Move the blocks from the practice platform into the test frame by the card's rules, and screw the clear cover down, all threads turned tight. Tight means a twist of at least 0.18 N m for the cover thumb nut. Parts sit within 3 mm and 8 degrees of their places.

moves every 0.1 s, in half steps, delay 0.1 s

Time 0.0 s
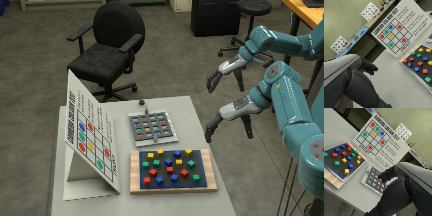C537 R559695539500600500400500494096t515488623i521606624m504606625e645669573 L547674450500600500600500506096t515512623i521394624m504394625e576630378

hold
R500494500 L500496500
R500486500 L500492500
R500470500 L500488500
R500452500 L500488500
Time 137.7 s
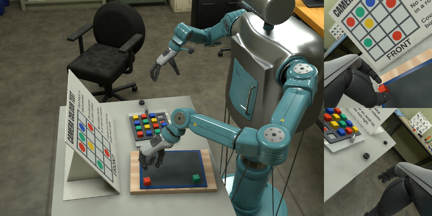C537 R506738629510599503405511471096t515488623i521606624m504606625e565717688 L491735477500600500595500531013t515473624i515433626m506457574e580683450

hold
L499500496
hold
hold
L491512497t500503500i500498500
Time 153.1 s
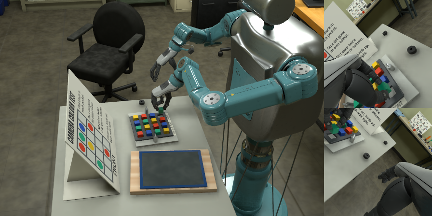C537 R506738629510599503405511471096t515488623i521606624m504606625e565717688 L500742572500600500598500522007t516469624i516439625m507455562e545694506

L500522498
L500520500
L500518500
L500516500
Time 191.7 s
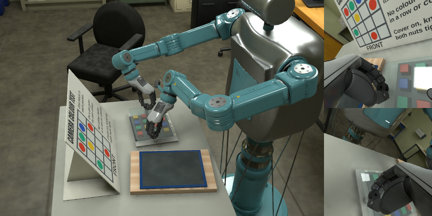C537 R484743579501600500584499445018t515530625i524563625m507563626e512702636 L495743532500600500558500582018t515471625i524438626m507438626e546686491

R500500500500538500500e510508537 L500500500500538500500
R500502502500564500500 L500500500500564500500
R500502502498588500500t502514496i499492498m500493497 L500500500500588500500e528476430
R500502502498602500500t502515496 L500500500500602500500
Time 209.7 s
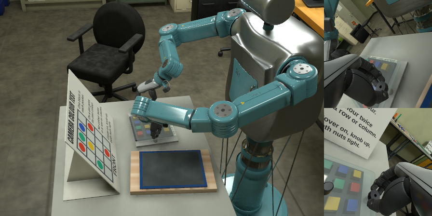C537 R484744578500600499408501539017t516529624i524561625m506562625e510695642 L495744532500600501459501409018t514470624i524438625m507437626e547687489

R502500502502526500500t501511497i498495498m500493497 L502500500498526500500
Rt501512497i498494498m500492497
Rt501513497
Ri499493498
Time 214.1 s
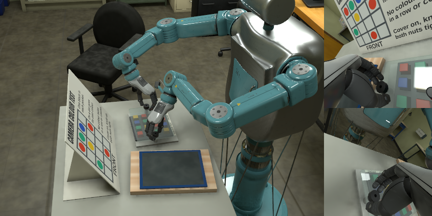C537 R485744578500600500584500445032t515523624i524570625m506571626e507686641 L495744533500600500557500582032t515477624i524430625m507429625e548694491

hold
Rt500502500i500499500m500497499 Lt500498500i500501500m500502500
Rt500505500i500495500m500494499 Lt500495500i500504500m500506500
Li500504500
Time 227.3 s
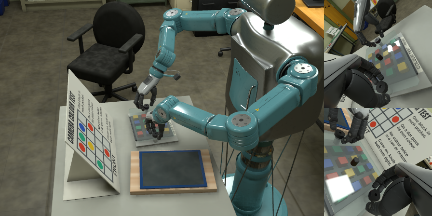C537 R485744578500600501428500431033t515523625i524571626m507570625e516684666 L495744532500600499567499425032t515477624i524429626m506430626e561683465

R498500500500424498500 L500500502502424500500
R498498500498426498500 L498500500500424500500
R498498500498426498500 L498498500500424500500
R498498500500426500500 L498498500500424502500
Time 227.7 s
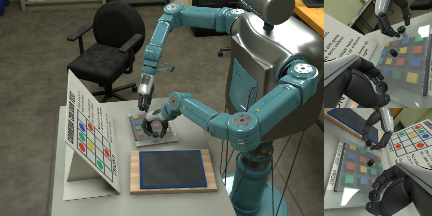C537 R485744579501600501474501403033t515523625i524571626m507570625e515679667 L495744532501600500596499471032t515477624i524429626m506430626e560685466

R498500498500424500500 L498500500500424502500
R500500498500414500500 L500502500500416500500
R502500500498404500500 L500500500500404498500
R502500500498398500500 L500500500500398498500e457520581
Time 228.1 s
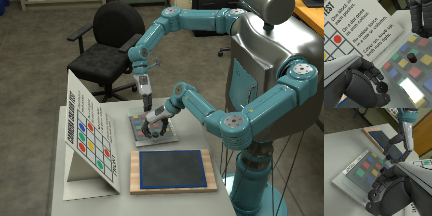C537 R485744579500600501535501406033t515523625i524571626m507570625e511683658 L495744532500600501595500532032t515477624i524429626m506430626e555691476

R502500498500398500500 L500502500498398500500
R502500498502418500500 L500500500498418500500
R502500500502446500500 L502500500498446498500e480502550
R500500500500472500500 L502500500498472498500
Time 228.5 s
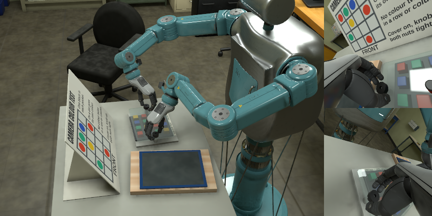C537 R485744578500600500581500441033t515523625i524571626m507570625e507685642 L495744532500600501561500579032t515477624i524429626m506430626e549694490

R500500500
hold
hold
Rt500504500i500497500m500498500 Lt500498500i500504499m500503499
Rt500506500i500494500m500495500 Lt500495500i500507499m500506499
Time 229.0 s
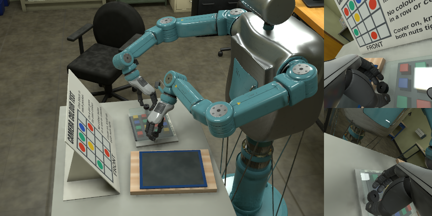C537 R485744578500600500583500445032t515523625i524570626m507570625e507685641 L495744532500600500558500582032t515477624i524429626m506430625e548693491

Rt500506500 Li500506500m500505500
Rt500505500i500494500m500495500 Lt500496500i500504500m500504500
R500500500t500500499i500494500m500495500 Lt500501500i500504500m500504500
Rt500499500i500494500m500495500 L500500500i500505500m500505500
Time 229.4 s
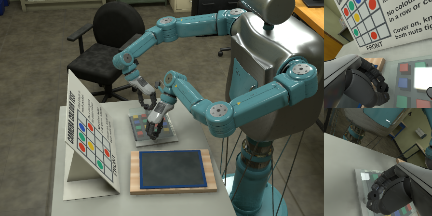C537 R485744578500600500583500445021t515528625i524563626m507564625e507685641 L495744532500600500558500582022t515473624i524436625m506436625e548693491

Rt500502500i500499500m499500500 Li500499500
Rt501509499i500498499m499499499 Lt500494499i500502499m500501499
Rt501515496i499496498m500496498 Lt501488498i499504498m500503498
Rt501517495i499493497m500494497
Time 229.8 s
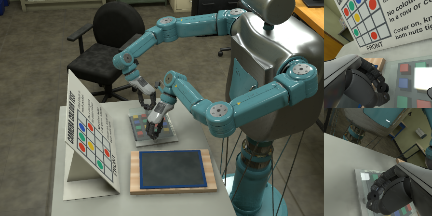C537 R485744578500600500583500445019t515528625i524562626m506563625e507685641 L495744532500600500558500582020t515472624i524437625m506438625e548693491

Rt501515495 Lt501491498
Rt501515496i499492498m500493498 Lt501491498i499505499m500505498
R502500500500502500500 L500500500500502500500
R502500500500520500500 L500500500500520500500
R500500500502544500500 L500500500500544500500
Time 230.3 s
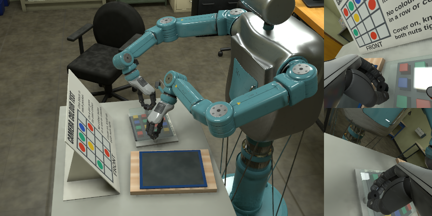C537 R485744578500600500580500440017t515529625i524560625m507562625e507685643 L495744532500600500562500578018t515471624i524437625m507438625e549693490

R500500500502572500500e514494571 L500500500502572500500e522478437
R500500500500594502500 L500500500502594500500
R500500500498600502500 L500500500500600500500t501490497i499506498
R498502502498596500500e524478569 L500500502500596500500t501488497i499507498e537476433
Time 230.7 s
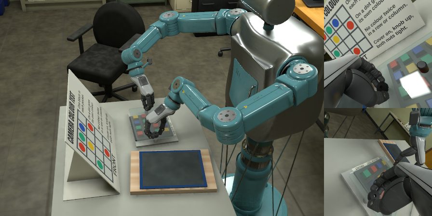C537 R485744578499600501531501405017t514529625i524560625m507563625e512683659 L495744532500600500596500528018t516471624i524437625m507438625e555689475

R498502502500588498500t503516495m499493497 L500500502500588500500t500487497m499506498
R500502502500582500500 L500500500502580500500i499508498
R500502502500576500500e513492526 L500502502502576500500
R500500502498574500500 L500502502500576500500t501487496e511466480
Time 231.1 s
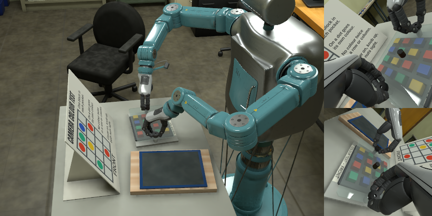C537 R485744578500600501471501404017t514530624i524560626m506563625e515679667 L495744532500600500595500468017t515470624i524437625m506438625e560684466

R500502502500574500500 L502502500500574500500
R500502502500574500500 L502500500500574498500
R500500500500576500500t504514496i498492497m500492497 L500502500500574498500
R500500500500576500500 L500502500500572500500
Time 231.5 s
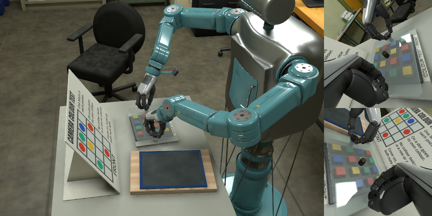C537 R485744578500600500426500432017t514530624i524561626m506563625e515682666 L495744532501600499565499424017t515470624i524437626m506439625e560680466

R500500500502576500500 L500500500502574500500e488540524
R500500500502588500500 L500500500500588500500e475552545
R500502500502600500500 L502502500500600500500
R500500502502606500500e478528408 L502502500500606500500
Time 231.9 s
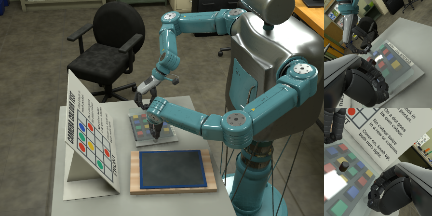C537 R485744578501600499401500489017t514530624i524561625m506563625e511688655 L495744532500600500508500400017t516470624i524437626m506439625e555688474

R502500502502604500500 L502502500500604500500
R502500500502580502500 L502500500500580500500
R502500500504552499500e491506449 L502500500498552500500
R502500500504526499500 L502500500498526500500
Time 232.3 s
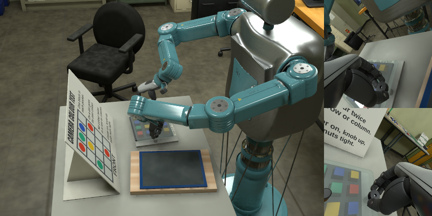C537 R484744578500600499411500545017t515530624i524561625m506563625e509692640 L495744533500600501452501412017t515471624i524438625m506439625e546687493

hold
hold
L502500500500500500500t500486496m500504498
hold
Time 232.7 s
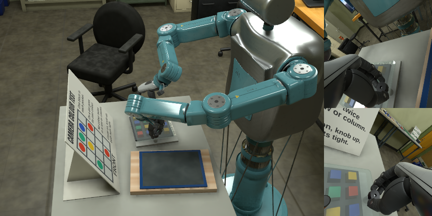C537 R484744578500600500412500548017t515530624i524561625m506563625e509692639 L495744533501600501448501414017t515471624i523438625m506439625e545687495

hold
hold
Rt503512497i498493498m500493498 Lt501488497i499506498m500503499
Rt501505499i499497499m500497499 Lt500495499i500502499m500501499
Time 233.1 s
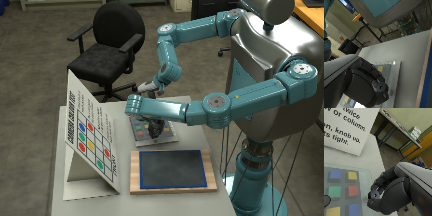C537 R484744578500600500412500548017t515530624i524561625m507563625e509692639 L495744533501600502448502415018t514471624i523439625m506439625e545687495

Rt500499500i500501500m500501500 Lt500501500i500499500m500499500
Rt500499500 L500500500m500499500
Rt500498500i500501500m500501500 Lt500501500i500498500m500498500
Rt500498500i500502500m500502500 Lt500501500i500497500m500497500
Rt500496500i500504500m500504500 Lt500504500i500495500m500495500
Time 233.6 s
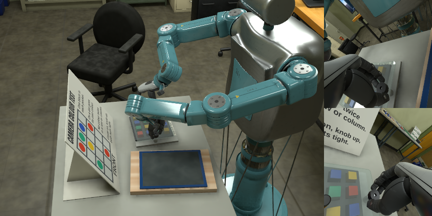C537 R485744578500600500412500548022t515528624i524564626m507566626e509692639 L495744533501600501448502414023t514474624i524436625m506437625e545687495

Rt500495500i499508499m500506499 Lt501505499i500493500m500493500
Rm500504500 Lt501503500i500495500
Rt500498500i500503500 Lt501500500
L500500500500498500500
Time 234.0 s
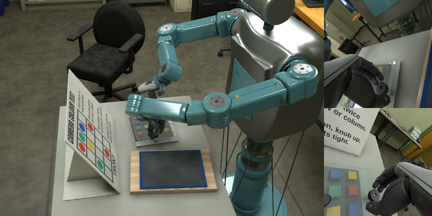C537 R485744578500600500412500548033t515523624i524571625m507571625e509692639 L495744533501600501448501414033t515478624i524430625m506430625e545687495

R500500500500482500500m500499500 L500500498498480502500
R500500500500458500500 L500500498496458503500
R500500500500430500500 L500500498498430500500
R500500502500408498500e512470583 L500502500500408500500e550508404
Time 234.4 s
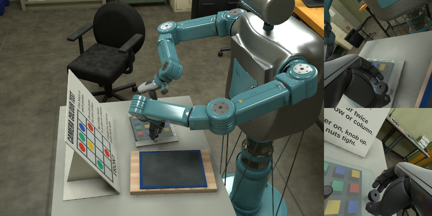C537 R485744578500600501402500522033t515523624i524571625m507570625e509690646 L495744532500600499475499403032t515477624i524430625m506430625e550689484

R500498502498400498500 L500500500502400500500
R500498500498400500500 L502498500502402500500
R500500500498406500500e522470567 L502500500502408502500
R498500500498416500500 L500500500502414502500
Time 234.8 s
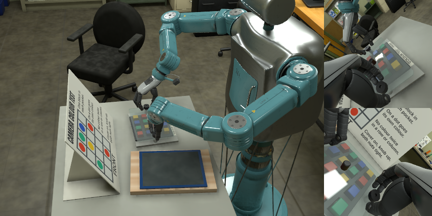C537 R485744578500600501412500452033t515523624i524571625m507570625e513684662 L495744532500600499544499410032t515477624i524430625m506430625e560687468

R498500500500420498500 L500500500502420500500
R500500502500422498500e505464519 L500498502502424500500
R500498502498426498500 L500500502500424500500e504512499
R498498500498428500500 L500500500500426500500
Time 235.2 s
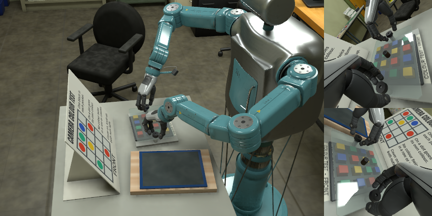C537 R485744579500600501452501413033t515523624i524571625m507570625e515677667 L495744532501600499585499448032t515477624i524430625m506430625e562686465

R496500499500428500500 L498500500502426502500
R496500499500428500500 L498500498500428502500
R500498498500426500500e494538479 L498500500500426500500
R502500500500414500500 L500500502500414498500
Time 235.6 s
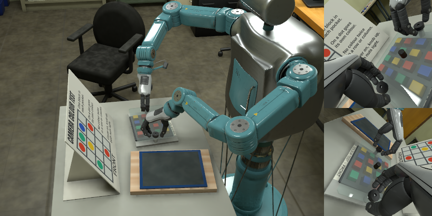C537 R484744578500600501502501400033t515523624i524571625m507570625e513679664 L495744532500600500600500499032t515477624i524430625m506430625e559691470

R500502502500402498500 L500500500500402498500e459518570
R500500500498394498500 L500502500498396500500
R502498498500398500500 L500502500498398500500
R504500499500420500500 L502500502498420498500e472514572
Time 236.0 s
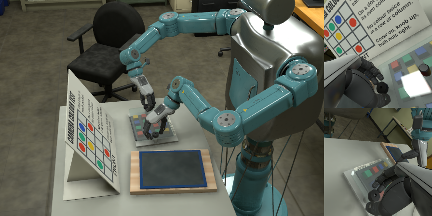C537 R485744578500600500568500427033t515523624i524571625m507570625e509685648 L495744532499600501576500565032t515477624i524430625m506430625e551696485

R506498501502448500500 L502500502500448498500e480496546
R505500503502474502500 L500500500498474498500
hold
hold
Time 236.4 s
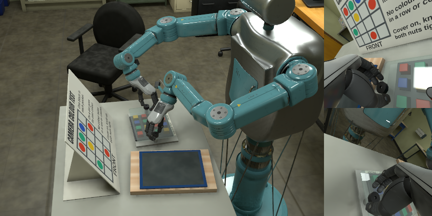C537 R486744579500600500584500445033t515523624i524571625m507570625e507685642 L495744532500600500557500582032t515477624i524430625m506430625e549695492

hold
Rt500503500i500497500m500497500 Lt500497500i500502500m501502500
Rt500505500i500495500m500495500 Lt500495500i500505500m501504500
Rt500505500i500494500m500495500 Lt500495500
Rt500502500i500494500m500494500 Lt500496500i500505500m500504500
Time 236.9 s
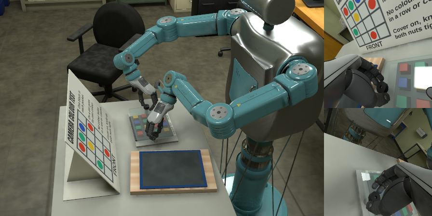C537 R485744579500600500584500445025t515526625i524566626m507566626e507685642 L495744532501600500558500582025t515473624i524434625m507433625e549695492

Rt500499500i500494500m500494500 Lt500496500i500505500m500504500
Ri500494500m500494500 Lt500501500i500505500m500504500
Ri500494500m500500499 Li500500499m500504501
R500500500i500494500 Lt500499500i500502500m500499501
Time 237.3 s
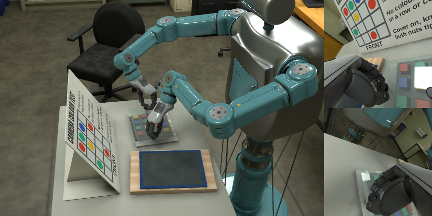C537 R486744579500600500584500445021t515525625i524559626m507562626e507685642 L495744532501600500558500582021t515473624i524437626m507437625e549695492

Ri499494500 Lt501487497i499507498m499504498
Rt500503500i499498500m500499500 Lt502476492i498513496m499509495
Rt501512497i498495497m499495498 Lm499510495
Rt502518495i498493496m499492497 Lt502478493i498513496
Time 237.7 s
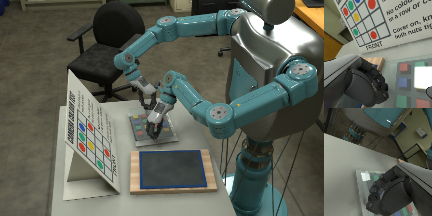C537 R486744579500600500584500445018t515526625i524556626m506562625e507685642 L495744533501600500558500582017t515469624i524437625m506438624e549695492

Rt502518495i498491496
Rt502519494i498490496m500491496 Lt503479493
R500500498500504500500t502522493i498488496m500490496 L500500500500504500500
R500500498500522500500 L500500500500524500500
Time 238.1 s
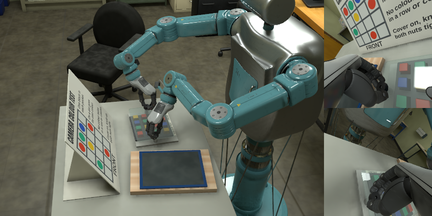C537 R486744579500600500583500444016t515528624i524556625m507561625e507685642 L495744533501600500558500581016t515469624i524437626m506438624e549695492

R500500500500546500500 L500500500502546500500
R500500500500570500500 L500500500502570500500e520482438
R500500500500588500500e522490581 L500500500500586500500
R498500502500594500500t503525492i497488495m499488495 L500500500500594500500
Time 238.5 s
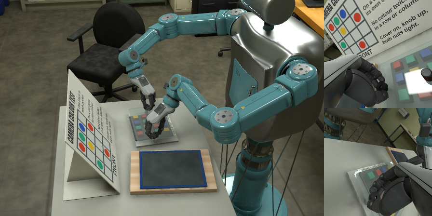C537 R486744578500600501549501413015t514528624i524555626m507562625e510684655 L495744532500600500589500546016t515469624i524437626m505439624e553692480

R498500502500594500500t503528490i496487494m499486494 L500500500502592500500i498514495m500508497
R499500504500580500500t504530488i496485493m499484493 L500500500502580500500t503476491i497515494m500509496e531480446
R499500504498564500500 L500500500500564500500t503473489i497517494m500511496
R499500504498548500500m498484492 L500498502500546500500t503470487i497518493m500512495
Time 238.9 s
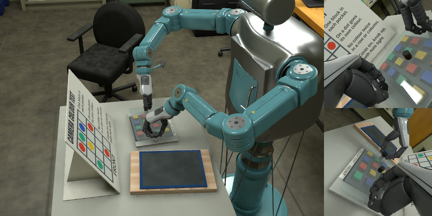C537 R486744578500600500493500400014t514529624i525555625m508562625e514681665 L495744532500600499599500489016t515469624i524437625m506439624e559688468

R501500504500536500500e507486515 L500498502502534500500
R501500504502528500500 L500500502502528500500t502477491i497515494m500508496
R499500504502528500500 L500500500500528500500t502480493i497514495m500507497
R499500504502528500500 L500498500500528500500
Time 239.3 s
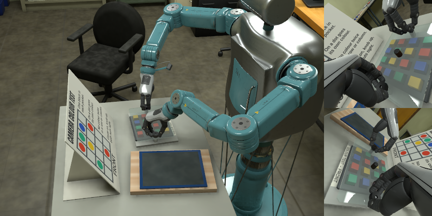C537 R486744578501600500470500405014t514530624i525555625m507563625e515679667 L495744532500600500594500466016t515469624i524437625m506439625e561686466

R499500504502528500500 L500498500500528500500t502476491i497516494m500509496
R499500506502528502500 L500500502500526500500t501474490i497517494
R499500506500528502500 L500498502500526500500t502472488i497519493m500510495
R499500504500528500500 L502498500500528500500t502470488m500511496
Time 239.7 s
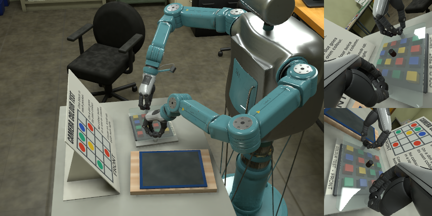C537 R486744578500600499452499412014t514530624i525555625m507563625e516680668 L495744533500600500586500448016t516469624i523437626m506439624e562685465

R499500504502530500500 L502500500500528500500t501471488e498486498
R499500504502530500500t506529488m499482491 L502500500500528500500i497520492m500511495
R499500504502528500500 L502500502500528500500
R501500504502528500500e497502492 L502500502500528500500
